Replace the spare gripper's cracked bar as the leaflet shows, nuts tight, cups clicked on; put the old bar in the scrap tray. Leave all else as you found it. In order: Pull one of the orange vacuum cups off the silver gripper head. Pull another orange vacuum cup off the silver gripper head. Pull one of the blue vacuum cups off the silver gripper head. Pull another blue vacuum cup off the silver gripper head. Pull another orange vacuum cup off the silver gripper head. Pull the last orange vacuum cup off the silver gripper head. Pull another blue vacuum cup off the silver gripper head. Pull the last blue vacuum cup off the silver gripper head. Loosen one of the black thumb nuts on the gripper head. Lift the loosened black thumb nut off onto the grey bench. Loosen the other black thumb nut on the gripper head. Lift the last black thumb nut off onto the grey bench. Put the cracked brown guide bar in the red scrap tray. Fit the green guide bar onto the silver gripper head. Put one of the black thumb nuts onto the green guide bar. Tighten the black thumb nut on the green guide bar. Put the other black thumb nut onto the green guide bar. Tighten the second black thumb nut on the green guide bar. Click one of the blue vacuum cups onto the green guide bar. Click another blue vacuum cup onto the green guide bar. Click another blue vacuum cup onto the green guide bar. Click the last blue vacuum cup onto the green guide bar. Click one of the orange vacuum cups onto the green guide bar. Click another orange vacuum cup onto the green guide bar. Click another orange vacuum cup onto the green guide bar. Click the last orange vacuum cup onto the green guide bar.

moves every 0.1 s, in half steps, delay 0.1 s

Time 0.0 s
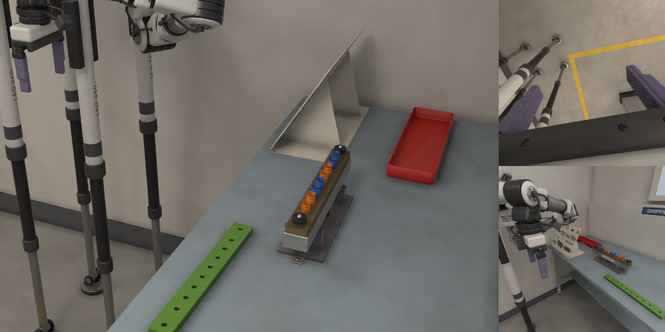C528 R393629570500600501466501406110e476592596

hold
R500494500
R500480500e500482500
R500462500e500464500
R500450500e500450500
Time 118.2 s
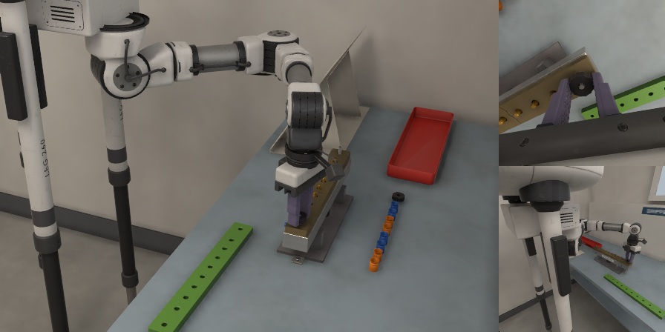C528 R527675512500600501447500415029e519619601

R502500500498382500500
R502500500498382498500
R502500500498382498500e500500498
R502500500498382498500
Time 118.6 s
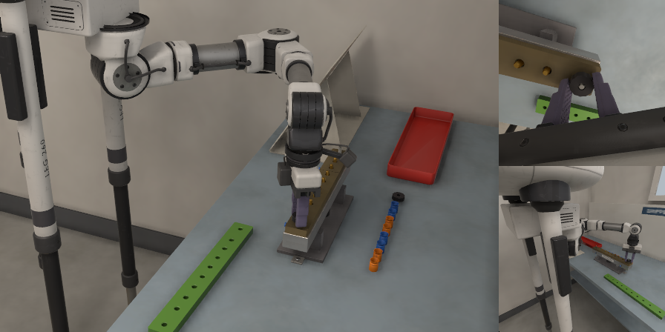C528 R527675512500600501524501403029e519618601

R502498500498384498500
R502498500498384498500
R502498500498382498500e498502502
R502498500498382498500
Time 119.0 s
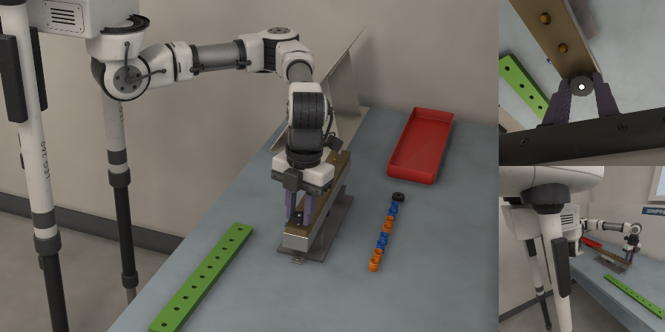C528 R528674512499600501587501450029e519617601

R500498502498384498500
R500498502500384498500
R500498502500382498500e500496502
R500498500500382498500
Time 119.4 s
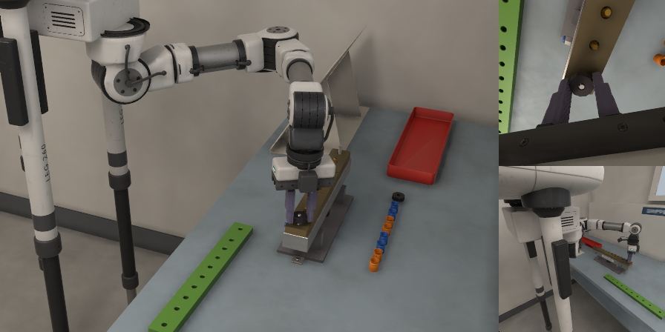C528 R528674512499600500596501528029e519616601

R500498500500382498500
R500498500500384498500
R500498500500384498500
R498498500500384498500
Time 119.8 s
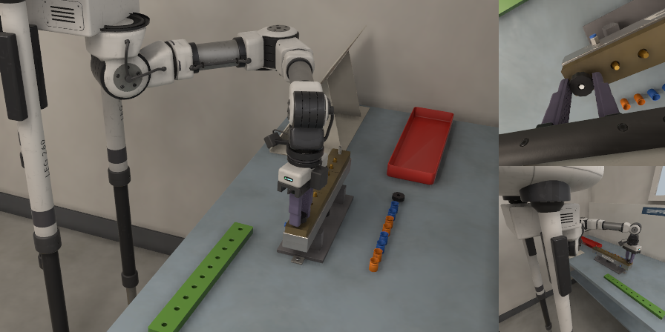C528 R528674512499600500546500589029e519616602

R498498500500382498500e500498500
R498498500500382500500
R498498500500382500500
R500498500500384500500
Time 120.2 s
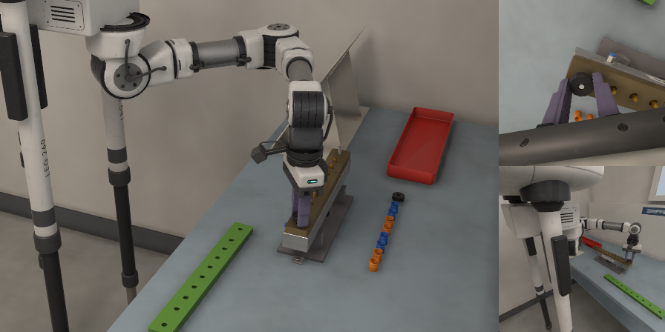C528 R528674512500600500468500595029e519615602

R500498498500384500500
R500496498498400500500
R500498498498440500500
hold
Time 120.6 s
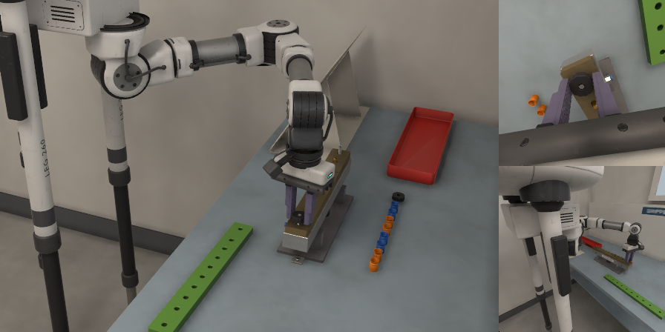C528 R528674512500600500413499549029e518613601

hold
hold
R500500500500500500500
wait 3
R500500500500500500515
R500500500500500500508
hold
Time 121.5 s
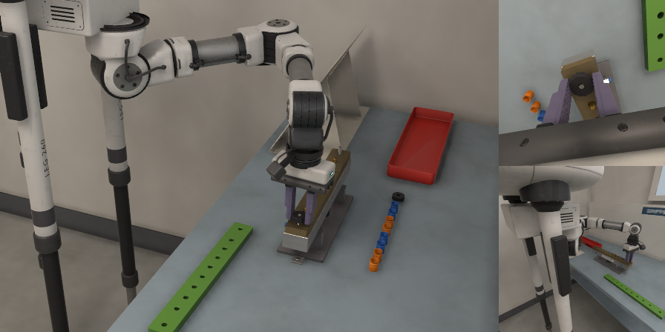C528 R528674512500600501411499546029e518613601

hold
R500500500500512500500
R500500498500550500500
R500500498500590500500
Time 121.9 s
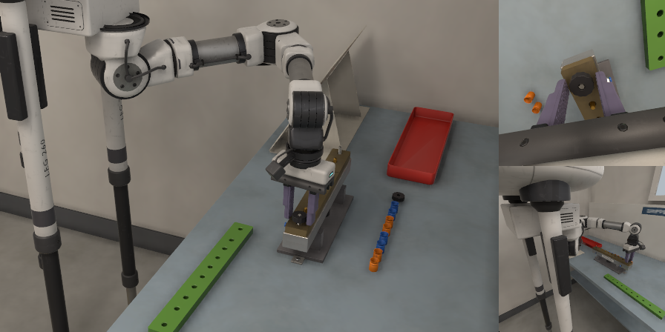C528 R528674512500600500414499551037e518613601

R500500498500612500500
R500500500500616500500
R500500500500618500500
R500500500500618500500e500514502
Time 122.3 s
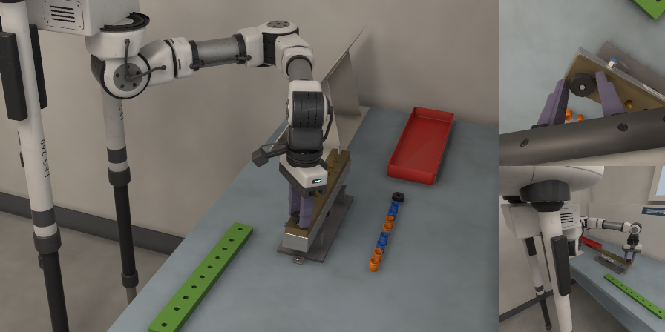C528 R528674512500600500472500596037e519613601

R500500500502616500500
R500502500502616500500
R500502500502618500500
R500500500500618500500
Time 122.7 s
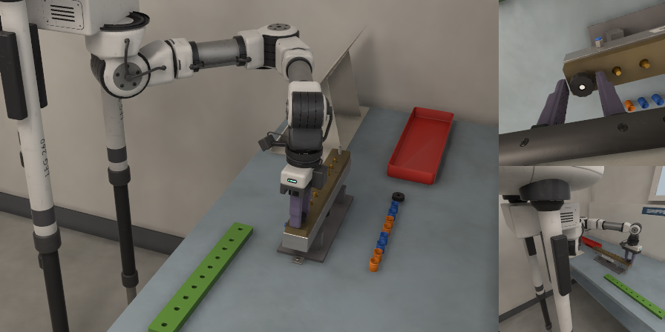C528 R528675512500600501550499587037e519615601

R500498500500616500500e500512500
R500500500500616500500
R500500500502616502500
R500500500502618502500
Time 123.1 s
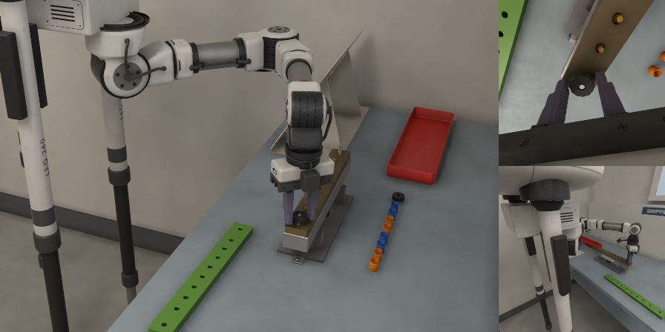C528 R528674512500600500597500524037e519617602

R500500500502618500500
R500502500500618500500
R500500500500616500500e499508504
R500500500500616502500
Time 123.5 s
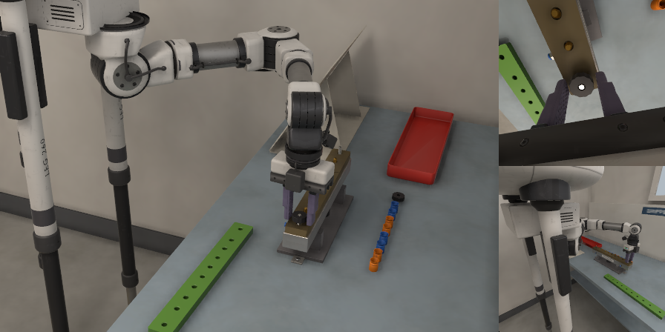C528 R528674512500600500584500446037e519616601

R500500500502616502500
R500500500502618500500
R500500500500618500500
R500500500500616500500
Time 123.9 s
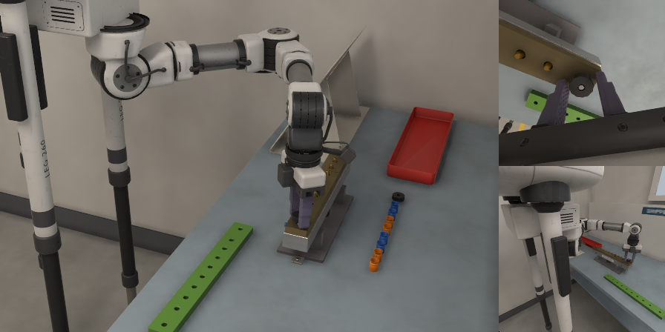C528 R528674512500600500520500402037e519617601

R500500500502616500500e500510502
R500500500502618500500
R500500500502618500500
R500500500500606500500
